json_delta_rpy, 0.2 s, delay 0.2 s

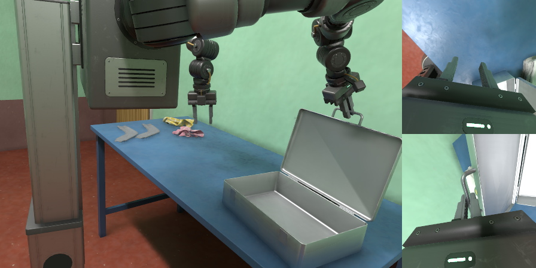R 736 -86 360, 58 4 -82, -81 -5 -58, 8. L 424 331 233, 14 3 -99, 87 -48 11, 50. Base. Camera -77 -765 541, 39 87 -29, 92 -39 8

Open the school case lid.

{"right": {"position": {"x": -0.3, "y": 0.0, "z": -0.6}, "rotation": {"roll": -0.1, "pitch": 0.1, "yaw": -0.1}, "grip": 0.21}}
